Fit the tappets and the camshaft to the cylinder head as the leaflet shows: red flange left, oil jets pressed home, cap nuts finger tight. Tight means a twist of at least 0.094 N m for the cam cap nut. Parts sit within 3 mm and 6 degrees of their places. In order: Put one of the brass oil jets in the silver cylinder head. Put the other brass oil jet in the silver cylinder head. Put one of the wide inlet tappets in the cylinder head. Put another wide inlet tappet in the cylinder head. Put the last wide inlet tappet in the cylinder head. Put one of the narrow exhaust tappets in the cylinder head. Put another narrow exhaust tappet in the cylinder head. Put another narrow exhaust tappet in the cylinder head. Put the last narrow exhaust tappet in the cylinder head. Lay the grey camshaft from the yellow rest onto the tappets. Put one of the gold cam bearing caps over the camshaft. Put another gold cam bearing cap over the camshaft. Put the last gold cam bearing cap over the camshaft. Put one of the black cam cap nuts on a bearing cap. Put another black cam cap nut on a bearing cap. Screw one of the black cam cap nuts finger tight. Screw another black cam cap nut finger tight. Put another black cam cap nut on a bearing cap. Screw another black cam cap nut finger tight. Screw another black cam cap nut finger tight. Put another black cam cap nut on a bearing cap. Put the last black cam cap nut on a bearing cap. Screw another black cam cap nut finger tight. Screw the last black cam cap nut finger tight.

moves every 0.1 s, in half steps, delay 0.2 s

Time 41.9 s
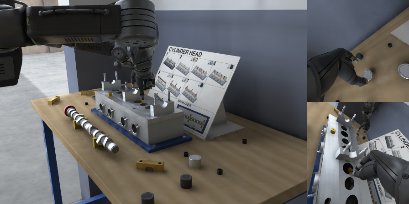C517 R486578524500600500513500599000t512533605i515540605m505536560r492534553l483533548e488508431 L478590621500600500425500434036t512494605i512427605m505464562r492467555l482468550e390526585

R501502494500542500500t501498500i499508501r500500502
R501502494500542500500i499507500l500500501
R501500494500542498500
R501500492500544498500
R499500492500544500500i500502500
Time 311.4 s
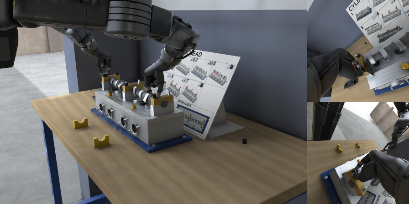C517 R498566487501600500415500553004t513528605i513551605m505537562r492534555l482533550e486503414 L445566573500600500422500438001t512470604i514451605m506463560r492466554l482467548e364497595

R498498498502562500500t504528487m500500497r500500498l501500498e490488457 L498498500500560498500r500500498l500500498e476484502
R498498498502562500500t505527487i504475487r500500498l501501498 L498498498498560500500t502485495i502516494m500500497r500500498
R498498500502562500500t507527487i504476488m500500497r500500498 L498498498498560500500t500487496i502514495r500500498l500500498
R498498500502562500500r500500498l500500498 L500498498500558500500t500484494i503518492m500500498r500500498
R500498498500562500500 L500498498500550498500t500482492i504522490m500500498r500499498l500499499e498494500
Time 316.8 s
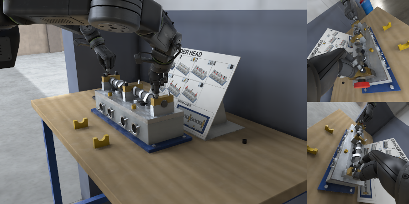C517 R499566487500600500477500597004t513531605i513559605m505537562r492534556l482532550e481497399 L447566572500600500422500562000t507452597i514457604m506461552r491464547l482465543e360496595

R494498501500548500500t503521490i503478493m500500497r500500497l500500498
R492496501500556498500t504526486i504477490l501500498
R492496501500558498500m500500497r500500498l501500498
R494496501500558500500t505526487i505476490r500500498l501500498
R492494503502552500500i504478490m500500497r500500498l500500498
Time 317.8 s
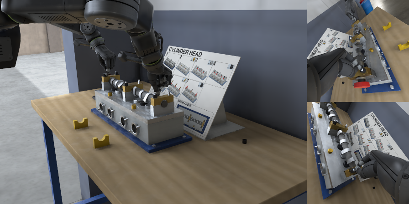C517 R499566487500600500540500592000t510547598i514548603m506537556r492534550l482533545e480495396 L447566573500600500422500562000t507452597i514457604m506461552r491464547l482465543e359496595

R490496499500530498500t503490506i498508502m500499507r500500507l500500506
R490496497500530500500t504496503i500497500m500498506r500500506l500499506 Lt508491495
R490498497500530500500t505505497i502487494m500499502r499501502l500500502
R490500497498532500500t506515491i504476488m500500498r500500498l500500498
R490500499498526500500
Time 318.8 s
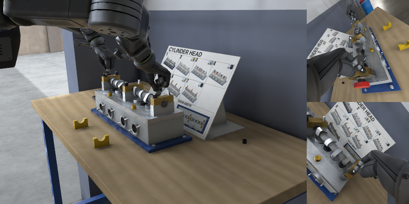C517 R499566487500600501573499568000t509548599i515546603m505539556r492534550l483534545e481499398 L447566572500600500422500562000t507452597i514457604m506461552r491464547l482465543e359496595

hold
R490492495t505488506i498507502m500497507r500500507l500499506
R494486495t506497502i500496499m500497505r499499506l500499505
R496480498t507508496i502485494m500498502r499500502l500500502
R496478500t508517490i504478488m500500498r500500498
R492482501t507510494i502487492m500500499
R488486501t506493502i500503500m500500501r500500501l500500501
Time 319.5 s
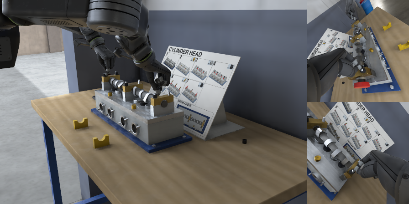C517 R499564487500600500573500568000t507545600i514544603m505537559r491534554l482533548e481498398 L447566572501600500422500562000t507452597i514457604m506461552r491464547l482465543e360496595

R486492501t504476505i497517505m500499504
Rt503474505i496520505r500500502
Rt504478505r500500502l500500501
Rm500500501l500500501
Rl500500501
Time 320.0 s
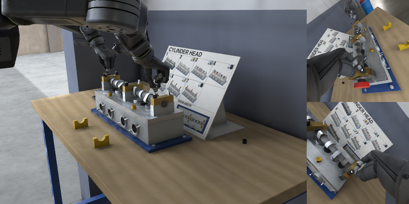C517 R498562487500600500573500568000t510531603i514551604m505537561r492534553l482533548e480498397 L447566572500600500422500562000t507452597i514457604m506461552r491464547l482465543e360496595

Rr500500501
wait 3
R492496501
R490494503
hold
R492496503
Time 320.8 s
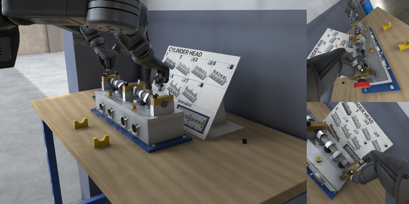C517 R498562487500600500573500568015t512520605i513559605m505537562r492534556l482533549e481498397 L447566572500600500422500562000t507452597i514457604m506461552r491464547l482465543e360496595

hold
hold
R492504501e505494509
R492512499e503500510
R494516499
R494516499500494498500t500502500i499499501
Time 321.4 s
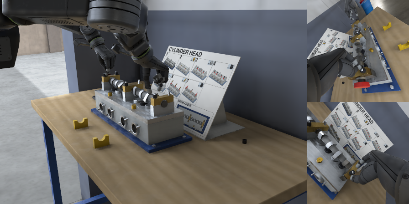C517 R498562488500600500573500568015t512520605i513559605m505537562r492534556l482533549e481497398 L447566572500600500422500562000t507452597i514457604m506461552r491464547l482465543e360496595

R494510499500466500500t501505499i500498500
R492504499500432500500t501515496i501488497m500500499r500500498l501500499
R494498499500410500500t500501500i500498500m500500501r499500500l501500501
R494496499500402500500m500500501r500500501
R496494500500402498500t499493502r500500501
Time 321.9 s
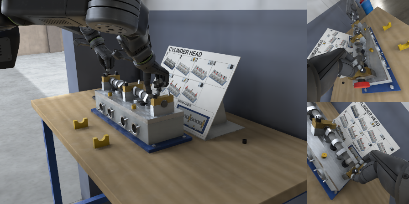C517 R497566487500600499558501581007t513526604i513555605m505537562r492534555l482533549e480497397 L447566572500600500422500562000t507452597i514457604m506461552r491464547l482465543e360496595

R496494502502406498500t500500501i500498500
R496494504504428500500t500505500i500494500e508510521
R494494503504456500500t500507500
R492494501502480500500t500506500i500494500
Rt500505500i500499500
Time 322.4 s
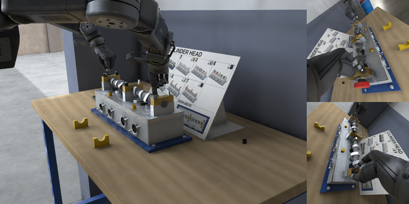C517 R498566487501600499490501600007t513525605i513554606m505537563r492534556l482533550e481495398 L447566572500600500422500562000t507452597i514457604m506461552r491464547l482465543e360496595

Rt501506498i501493498m500500499
R494496501500502500500t502516493i503482493m500500497r500500498l500500498
R494496501500518500500t503526487i505473486
R494496501500536500500t504528486i506471485m500500497r500500497l500500498
R494496499500548498500t504528486m500500497l501500498
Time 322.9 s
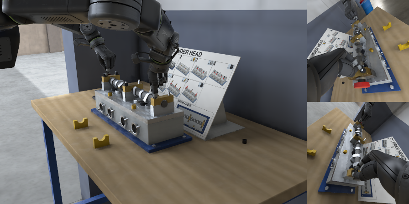C517 R498566487500600500482500598001t512530605i513551606m505537562r492534555l482533550e481496399 L447566572500600500422500562000t507452597i514457604m506461552r491464547l482465543e360496595

R492496499500552498500r500500498
R494496499500554500500t506528486m500500497r500500498l500500498e500482502
R494496501500554500500r500500498l500500498
R496496502500548500500
R496496500500540498500t509528486m500500498r500500498l500500498
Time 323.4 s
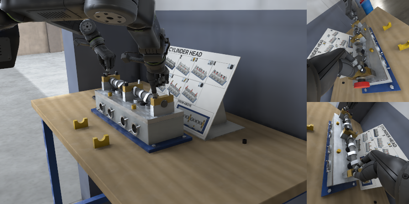C517 R497566487500600500516500599000t509531604i514550605m505537557r492534552l483533547e480493397 L447566572501600500422501562000t507452597i514456604m506461552r491464547l482465543e360496595

R496496500500534498500
R496496500500532498500
R496496500500532500500t512528486m500501498r500501498l500501499
R496496500500530500500
R496496500500530500500
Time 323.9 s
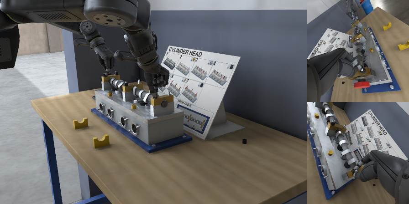C517 R497566488500600500546500589000t508531604i514549605m505537554r492533549l482533544e480494397 L447566572501600500422501562000t507452597i514456604m506461552r491464547l482465543e360496595

R496496500500532498500
R496496498500532498500t514529485i505474486r500501499l500501499
R496496498498530500500
R496496498498522500500
hold
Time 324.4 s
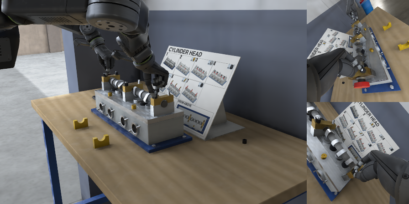C517 R497566488500600501566499575000t507530604i514548605m505538553r492535548l482534543e481497398 L447566572501600500422501562000t507452597i514457604m506461552r491464547l482465543e360496595

hold
Rt516530485i505475487r499501500
hold
R496496498500502500500
R496496498500512500500
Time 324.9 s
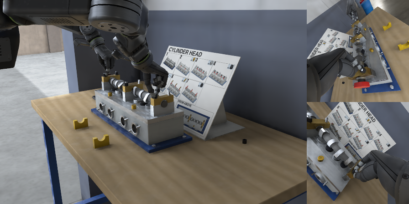C517 R498566488500600500573499569000t507530604i514548605m505538553r492535547l482535543e481497399 L447566573501600500422501562000t507452597i514457604m506461552r491464547l482465543e360496595

R496496498500522500500t517530484e507498517
R496496498498520500500
hold
R494496497
hold
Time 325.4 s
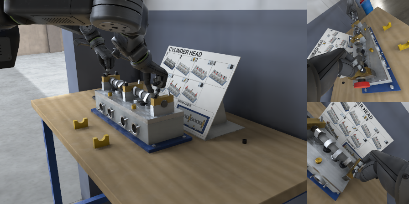C517 R498566488500600501579499562001t508530604i514548605m505538553r491536547l481535543e482497401 L447566572501600500422501562000t507452597i514457604m506461552r491464547l482465543e360496595

Rt518531483
R494496497500502500500
R494496497500512500500
R494496497500522500500
R494496497498520500500
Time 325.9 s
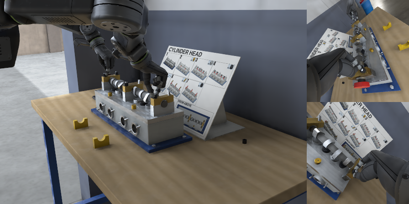C517 R498566488500600501580499560001t509530604i514549605m505538553r491536547l481535543e482497401 L447566572500600500422500562000t507452597i514457604m506461552r491464547l482465543e360496595

hold
hold
Rt495517490i505474485
R491496491t491501501i505477487
R489494491t492500502i505477486 Lt508489494i505525485
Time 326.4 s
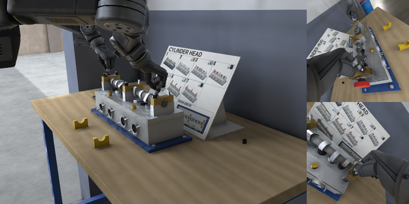C517 R498566489500600500585500552000t526556591i514543604m505538553r491536547l481535543e483498403 L447566573500600500422501562000t507452597i514457604m506461552r491464547l482465543e360496595

R491490493t493501501i505475485 L490492501t509488493i506527483
R492484497t493502500i506475484 L494488499
R492480497 L494480499t509487492
R492476495t492502499 L492476499t508487492
R494464495t492502499i505480487 L494462501t508487492
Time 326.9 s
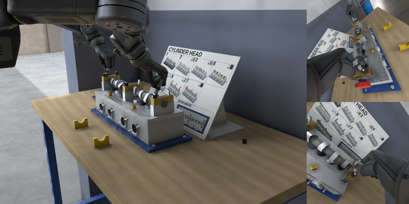C517 R498564489501600501585499552000t524556593i515541603m505538553r491536547l481535543e483497403 L447565573500600500422500562000t508452597i515461603m506461552r491464547l482465543e360496595

R502450500500498500500t494502499i504483489 L499448506500498500500i503515489
R520454502500488500500t492496503i502490494m500500501r500500501l500500501 L514444521500486500500t506496498i500502498m500502502r500501501l500500501
R536466501500478500500t490481509i499507502m500499505r501498503l500499503 L523448536500474500500t505514506i497484507m500504505r500502505l500501503
R550482498500468500500t488468511i497521505m500499506r500498507l501497505 L530452549500464500500t501528508i495469510m500502508r500501505l501502506e510472497
R558494497500462500500t488467510i497522504m500499507r500499504l501499504e495488490 L531454557500460500500t501528507i496469509m500501505r500501503l500501504
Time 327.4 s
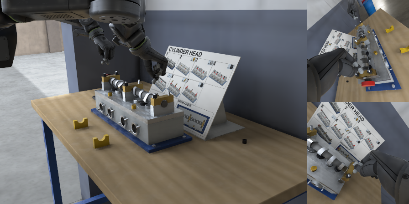C517 R499556489501600500583499555000t525553594i515537600m505538553r491536548l481535543e482494402 L448555575500600500419500559000t509451596i517473596m506462553r491464548l482465543e359493595

R565504496500458500500r500500502l500500502 L533458561502456500500m499500505r500500502
R568510498500456500500r500500502l500500501 L535460561502454500500t505512502m500500502r500500502l500500501
R570514498500456500500m500500502l500500501 L535464563500454500500m500500502l501500501
R570518498500456498500l500500501 L537464563500456498500m500500502r500500502l501500501
R568520498502456498500r500500502l500500501 L535468563502456498500m500500501l500500501
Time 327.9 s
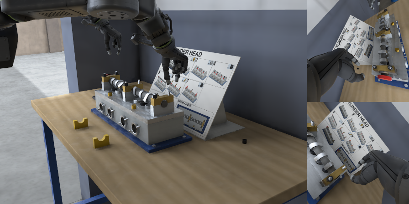C517 R514556489500600499562501578016t512520604i512559605m506537561r492534554l482533548e481492400 L456546588500600500404500529015t512480604i513441606m505464561r491465553l482467548e361487594

R566522498502456498500r500500501 L535470561502454500500
R554526499502464498500l501500501 L533476561502454500500r500501501
R538530499502474498500 L533482559502456500500
R520524498502486498500 L526496548502466498500
R506512499500494498500 L517510534502474498500
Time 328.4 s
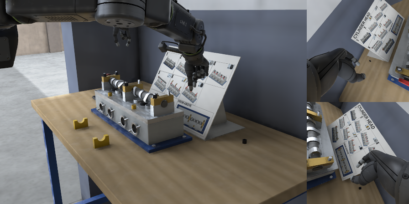C517 R529561489500600500534500594016t512519604i512560605m506536563r492534555l482533549e484496405 L464539603500600499400499494016t513481604i513440606m506464562r491466555l482467550e367482593

L508514519
hold
hold
hold
L498500498500500500500
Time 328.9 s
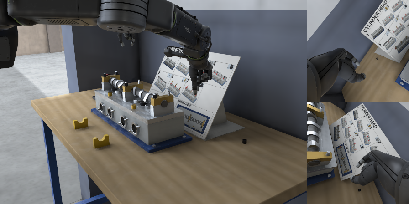C517 R531564489501600500530500595016t512519604i512560605m506536563r492534555l482533549e484499407 L468541610500600500402500479016t513481604i513440606m506464562r491466555l482467550e372482592

hold
hold
R498500498
R500500496
hold
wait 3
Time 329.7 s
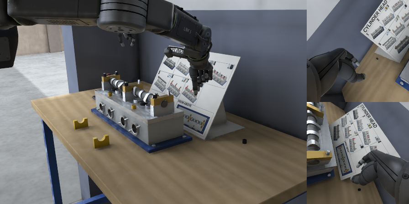C517 R531564488500600500530500595016t512519604i512560605m506536563r492534555l482533549e484499407 L468541610500600500402500479016t513481604i513440606m506464562r491466555l482467550e372482592

B504496500
B514488500
B525479501
B535471501
B541466501
B542465501
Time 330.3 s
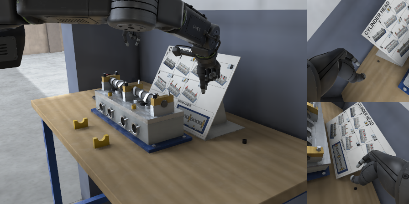C517 R540563488501600500530500595016t512519604i512560605m506536563r492534555l482533549e492499407 L476540609501600500402501479016t513481604i513440606m506464562r491466555l482467550e380482591

B539467501
B533472501
B523480501
B511491501
hold
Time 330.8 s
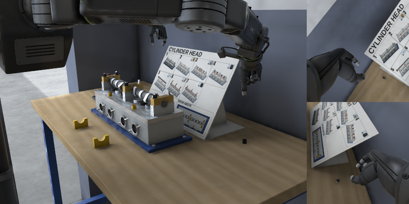C517 R569565484500600500530500596016t512519604i512560605m506536563r492534555l482533549e519499403 L505541605500600500402500478016t513481604i513440606m506464562r491466555l482467550e406482587

hold
hold
hold
R506504499
hold
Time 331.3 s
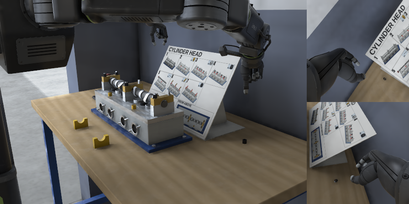C517 R568564484501600500529500596016t512519604i512560605m506536563r492534555l482533549e523499402 L504540605501600500402500478016t513481604i513440606m506464562r491466555l482467550e409482586

hold
hold
hold
hold
hold
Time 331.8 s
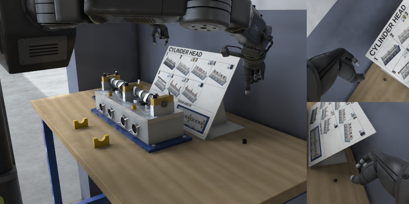C517 R569564484501600500529500596016t512519604i512560605m506536563r492534555l482533549e523499403 L505541605500600500402500478016t513481604i513440606m506464562r491466555l482467550e410482586

R500522498500498500500 L500524498
R498544498500496500500 L500550498
R498572496500494500500 L500578498
R500586496500494500500 L500596498
R500596496500494500500 L500606498e528544497
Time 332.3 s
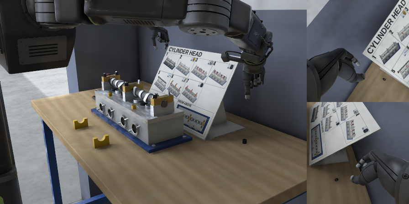C517 R570569484500600500528500596016t512519604i512560605m506536563r492534555l482533549e523501403 L505546605500600500402500478016t513481604i513440606m506464562r491466555l482467550e411484587

R500594496500494500500 L500610498
R500580496500494500500e497550534 L500608496
R498560496 L500608496
R498534498500498498500 L500608496
R496514498500498498500 L500606498
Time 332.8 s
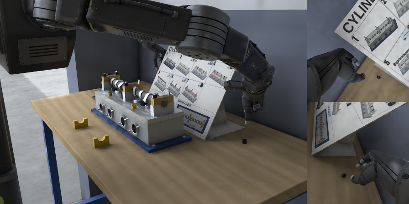C517 R570590483499600500523500597016t512519604i512560605m506536563r492534555l482533549e523513409 L506571605500600500402500478016t513481604i513440606m506464562r491466555l482467550e416494586

L500588498
L498568498
R498496500 L498538498
hold
hold
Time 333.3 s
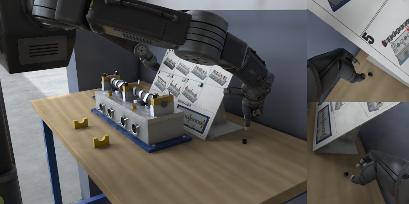C517 R570593483500600500522500598016t512519604i512560605m506536563r492534555l482533549e522516410 L507592605500600500402500478016t513481604i513440606m506464562r491466555l482467550e422508583

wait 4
L498496498
hold
hold
hold
R498506500500510500500
R498514500500520500500
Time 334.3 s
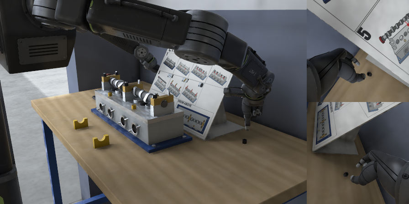C517 R570593483500600500522500598016t512519604i512560605m506536563r492534555l482533549e522516411 L507592604500600500402500478016t513481604i513440606m506464562r491466555l482467550e423510582

R496518500500532500500
R496516500500538500500
R496514502500542498500
R496514502500542498500
R494514501500542500500
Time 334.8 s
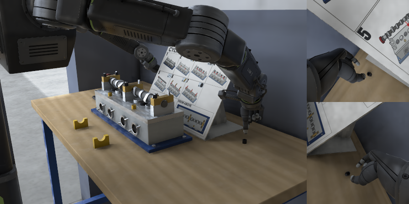C517 R570596483500600500542500591016t512519604i512560605m506536563r492534555l482533549e523514411 L507592604500600500402500478016t513481604i513440606m506464562r491466555l482467550e423510582

R494514501500540500500
R496520502500534500500
R498528500502524500500t500502500i500499500
R498532500502514500500t500504500i500496500
R498530498
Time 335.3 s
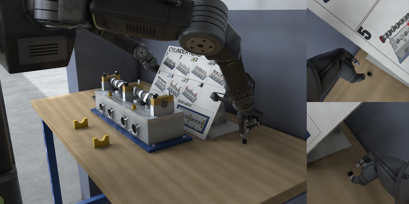C517 R570600484500600500566500575016t512519604i512560605m506536563r492534555l482533549e524510415 L507593605500600500402500478016t513481604i513440606m506464562r491466555l482467550e423510582

R496520498t500504500i500496500
Rt500503500i500496500
Rt500503500i500496500
Rt500503500i500496500
Rt500503500i500496500
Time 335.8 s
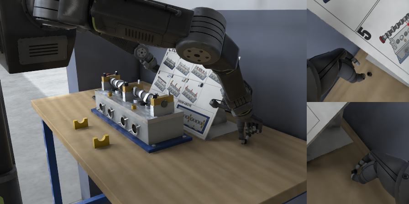C517 R570606484500600500570500572008t513524604i513554605m506536563r492534555l482533549e523515416 L507593605500600500402500478016t513481604i513440606m506464562r491466555l482467550e423510582

Rt500503500i500496500
Rt500503500i501496500
Rt500501500i500499500 L498500496500502500500
Rt501505498i501495498m500500499r500500499 L496508496500510500500
Rt501509497i501491496m500500497r500500497l500500498 L496516498500518500500
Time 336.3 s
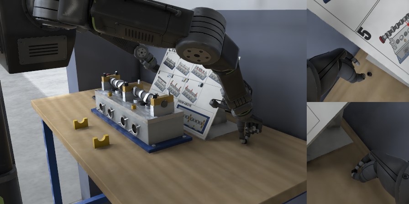C517 R570605484500600500570500572003t513527605i513550606m506536563r492534555l482533549e523515416 L507592605500600500402500478016t513481604i513440606m506464562r491466555l482467550e423510582

Rt501511496i502489496 L496522498500526500500
Rm500500497 L498522498500532500500
Rm500500497r500500498l501500498 L496522498500534500500
Rt501510497r500500498 L496522498500534500500
Rm500500497r500500498l500500498 L496528498500526498500
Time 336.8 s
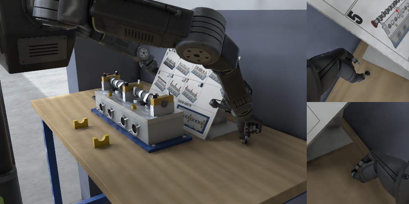C517 R570605484500600500570500572002t513529604i514549605m506537559r492534553l482533547e523515416 L507597604499600500400499496016t513481604i513440606m506464562r491466555l482467550e422517581

L496534496500516498500t500497500i500503500
Rm500500497r500500498l500500498 L496534498t500495500i500506500
L496528498
L498516498t499496500i500506500
Rm500501498r500501498l500501499 L498506498502500500500t499496500i500506500
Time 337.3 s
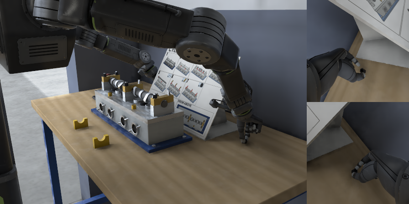C517 R570606484500600500570500572002t513529604i514549605m506537555r492534550l482533545e523515416 L507604604500600499401500511011t513478604i513444606m506464562r491466555l482467550e427527575

Lt500496500i501506500
L496498498t500496500i501506500
Lt500499500i500503499
Lt501495498i501506497r500500499l501500500
Lt501490497i501510496m500500498r500500498l501500498
